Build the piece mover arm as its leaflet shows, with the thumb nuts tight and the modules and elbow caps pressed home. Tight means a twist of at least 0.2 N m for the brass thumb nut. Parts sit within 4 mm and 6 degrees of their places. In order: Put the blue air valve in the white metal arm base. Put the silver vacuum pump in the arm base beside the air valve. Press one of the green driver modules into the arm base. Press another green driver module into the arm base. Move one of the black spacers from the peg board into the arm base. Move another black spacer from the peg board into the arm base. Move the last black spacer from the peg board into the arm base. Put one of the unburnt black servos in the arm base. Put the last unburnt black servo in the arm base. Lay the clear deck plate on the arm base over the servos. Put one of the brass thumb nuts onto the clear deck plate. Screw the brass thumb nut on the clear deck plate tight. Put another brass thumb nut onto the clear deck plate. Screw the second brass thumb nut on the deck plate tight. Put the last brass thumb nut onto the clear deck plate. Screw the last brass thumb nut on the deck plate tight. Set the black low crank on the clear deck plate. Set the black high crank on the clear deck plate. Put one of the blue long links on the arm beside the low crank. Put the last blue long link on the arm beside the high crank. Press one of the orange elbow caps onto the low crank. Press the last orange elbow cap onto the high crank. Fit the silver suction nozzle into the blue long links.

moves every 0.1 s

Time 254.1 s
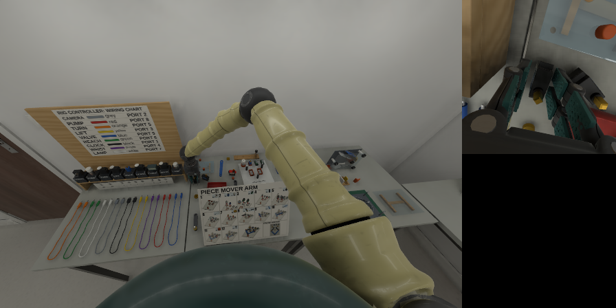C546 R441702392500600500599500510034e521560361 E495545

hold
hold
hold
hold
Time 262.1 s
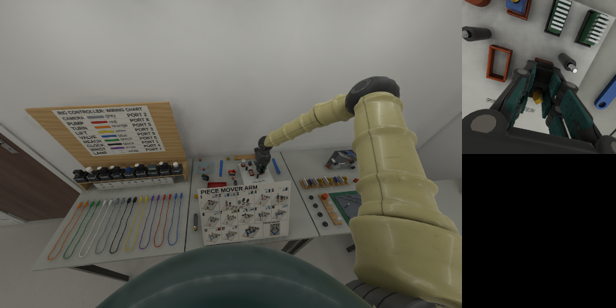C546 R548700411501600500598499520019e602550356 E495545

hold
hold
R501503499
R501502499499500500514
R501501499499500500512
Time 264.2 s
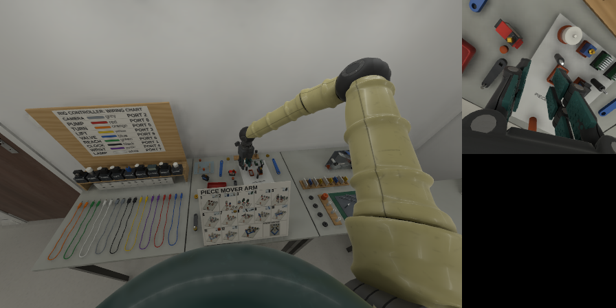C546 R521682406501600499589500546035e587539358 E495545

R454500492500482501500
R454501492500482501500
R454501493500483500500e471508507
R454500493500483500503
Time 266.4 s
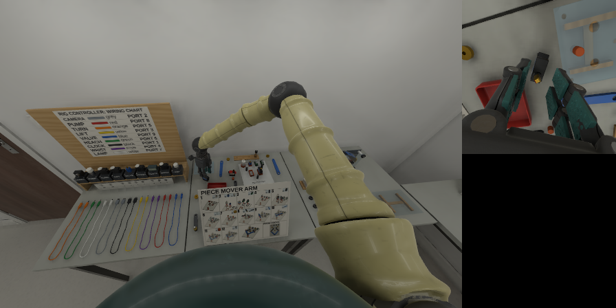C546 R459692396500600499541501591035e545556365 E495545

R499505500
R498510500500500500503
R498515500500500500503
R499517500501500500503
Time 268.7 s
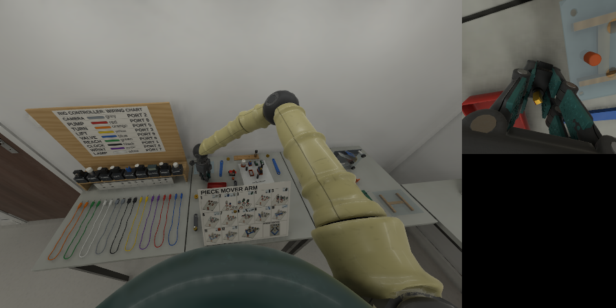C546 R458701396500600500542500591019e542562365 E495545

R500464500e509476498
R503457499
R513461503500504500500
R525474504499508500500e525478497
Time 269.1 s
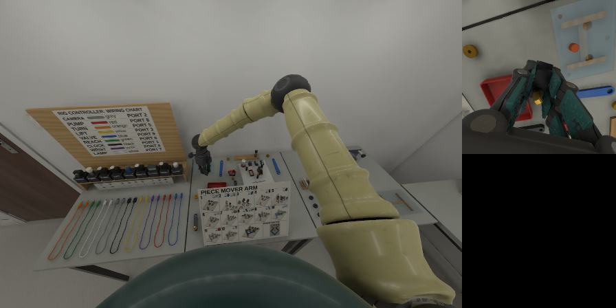C546 R461685397500600501544499590019e547550364 E495545

R533487504499512500500
R535496505499516500500e525490498
R535500505500517499500
R534500505500517499500e522493497
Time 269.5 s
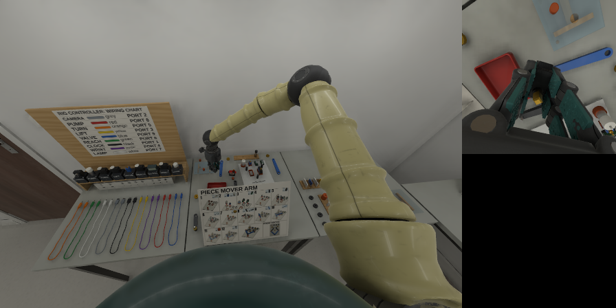C546 R475681399500600500562500578019e558544363 E495545

R535499506500517500500
R537498507500517500500
R536498506500517500500e522491496
R535499504500518500500
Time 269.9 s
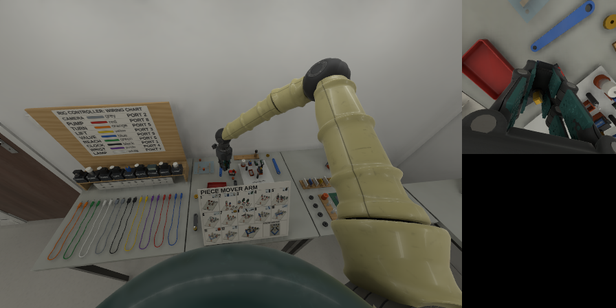C546 R491681402500600500581500559019e568540361 E495545

R536499504500518499500
R536499504500517499500e522493495
R536498504499517500500
R538499504499516500500
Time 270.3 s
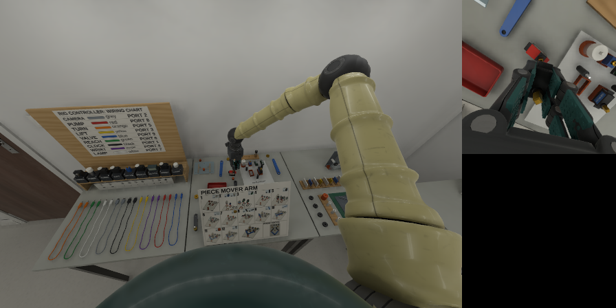C546 R505681404500600500592500538019e579537359 E495545

R540499505500513500500
R541500505500510499500e527497492
R541505505500505499500
R541513505500502500500
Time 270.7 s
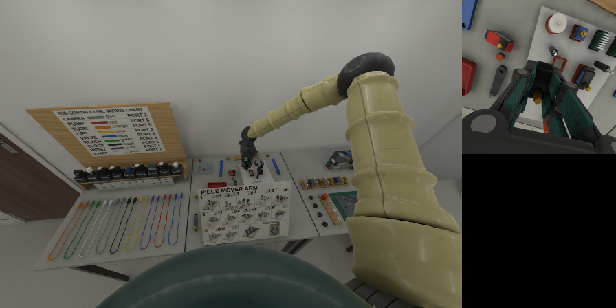C546 R523681406500600499598500521019e590536356 E495545

R528521504e516515499
R513526502
R503523501
R499516500
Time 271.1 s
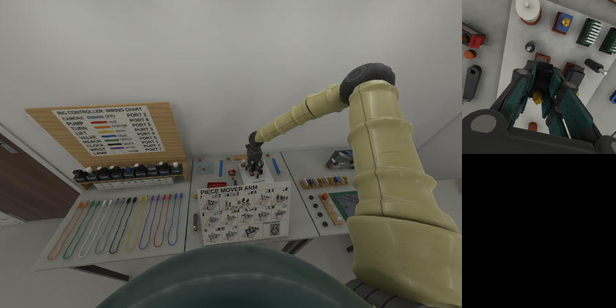C546 R534691408500600499598500520019e593542357 E495545

R500509499
R500504500
R500502500e502504501
R499502500
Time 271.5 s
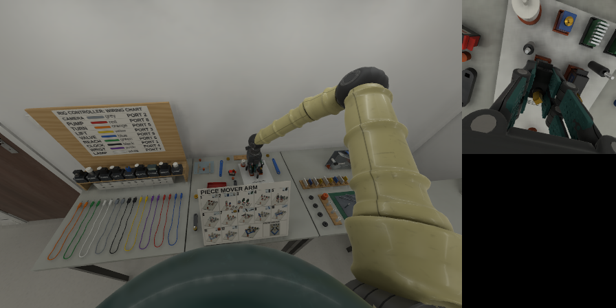C546 R534694408500600499598500520019e592545358 E495545

R499502500
R500502499
hold
hold
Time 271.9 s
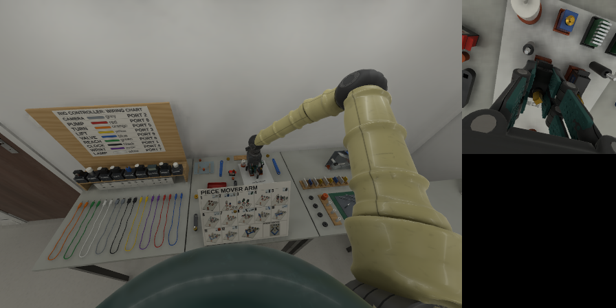C546 R534696408500600500598500520019e593546358 E495545

R499500500
hold
hold
R500499500
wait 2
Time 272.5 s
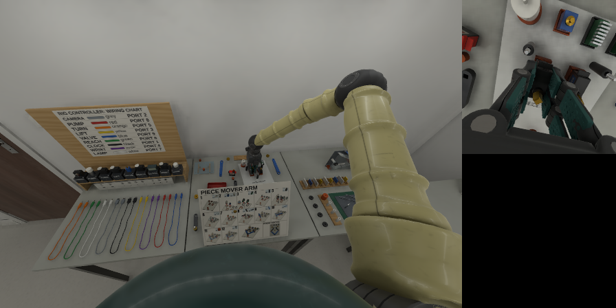C546 R534696408500600499598500520019e592546358 E495545

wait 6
R499500499
R499501498
hold
hold
hold
R500500500
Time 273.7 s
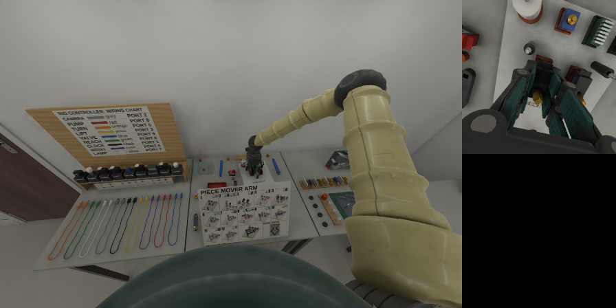C546 R534696407500600499598500520019e592546358 E495545

R500501500
R500502500
R500503500
R500504500
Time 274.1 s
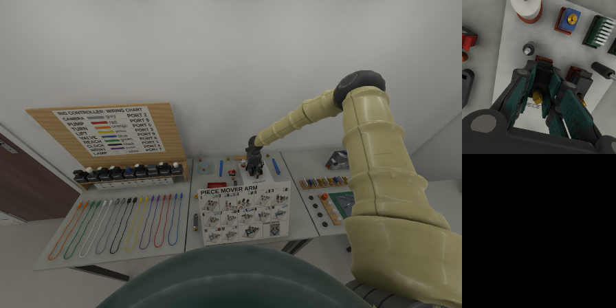C546 R534697407500600499598500520019e592547358 E495545

R500503500
R500503500
R499503499
R499503499
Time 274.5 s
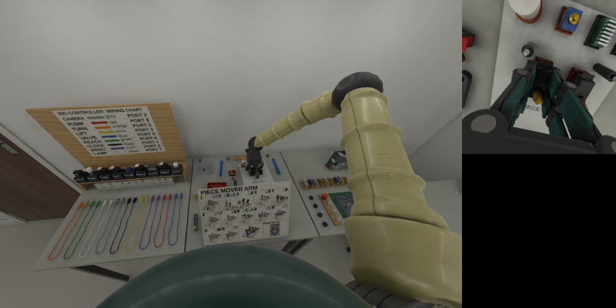C546 R534699408500600500598500520019e591548359 E495545

R500503499
R500503499
R500503499
R499503499
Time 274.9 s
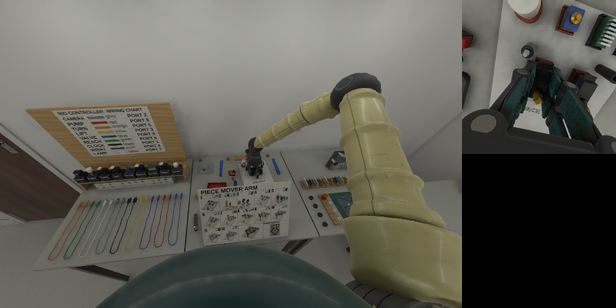C546 R534700408500600500598500520019e591548359 E495545

R499502499
R499502499500500500500
hold
hold
R500501499500500500514
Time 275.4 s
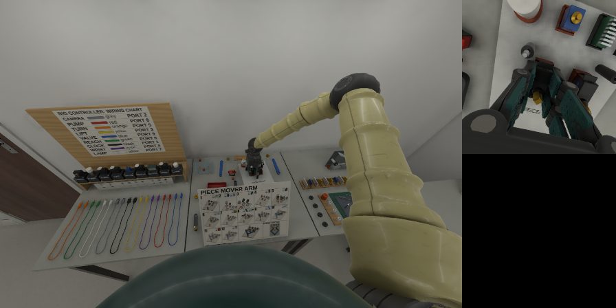C546 R534700408500600500598500520019e590548359 E495545

R500501500500500500511
hold
R500499500
R500489500e505494497
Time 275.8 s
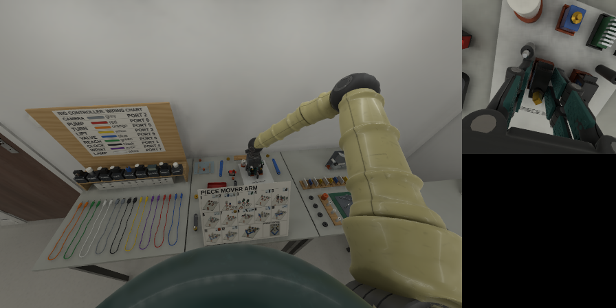C546 R534700407500600500598500520030e591548359 E495545

R500478500
R498466500
R492459500e505474491
R477466502
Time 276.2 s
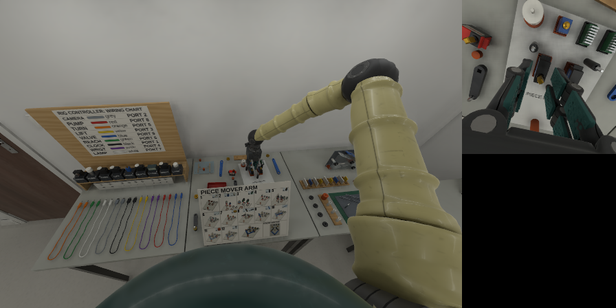C546 R531685408500600500598500520030e593539356 E495545

R464479504500500500503e480491504
R455491505499501499500
R452499504499502500500e465505510
R452502503500502500496
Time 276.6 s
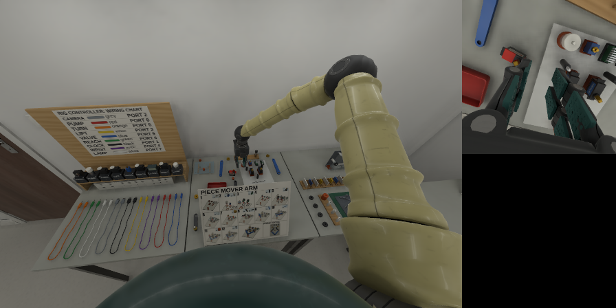C546 R512682409500600499598500518033e581537358 E495545

R455501503501502500500e466507508
R454500503
R454502503500502500500
R452501504e465510506
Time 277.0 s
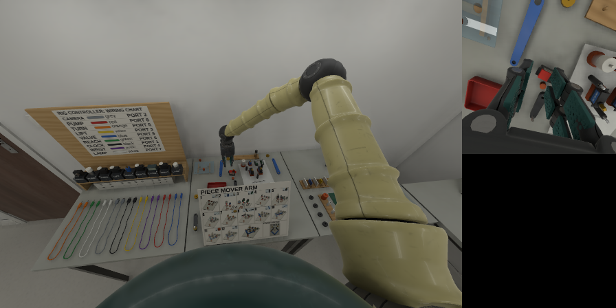C546 R491682411501600500599499515029e565540361 E495545

R451502503500502500500
R453502503
R455501504501501501500e467512502
R454500504501502501500
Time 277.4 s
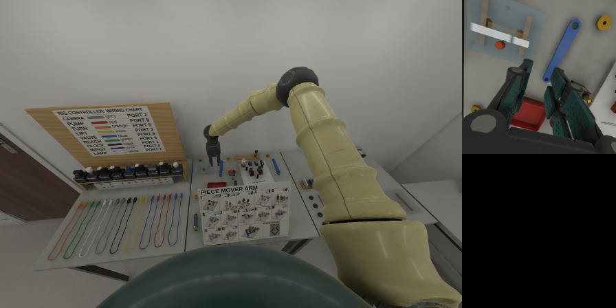C546 R471683412500600500599500513029e549546363 E495545

R453503504e465516501
R459512504500501500500
R467525502500501500500
R480531501
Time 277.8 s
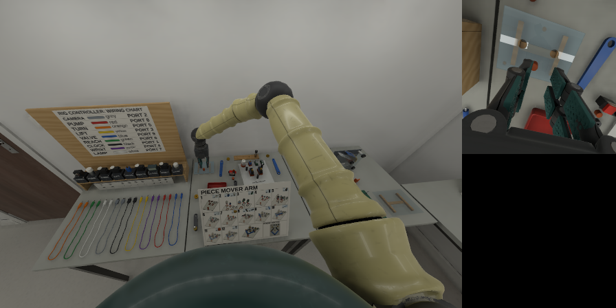C546 R454690413501600499599499511029e534556363 E495545

R492530501e489525501
R498524501
R500517500
R500511500
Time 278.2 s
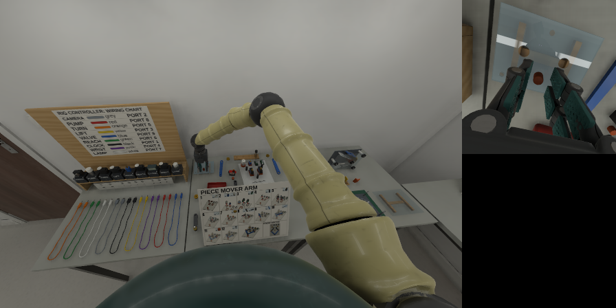C546 R452700413500600500599500511029e530564363 E495545

R500508500
R501505500
R501503499
R500502499
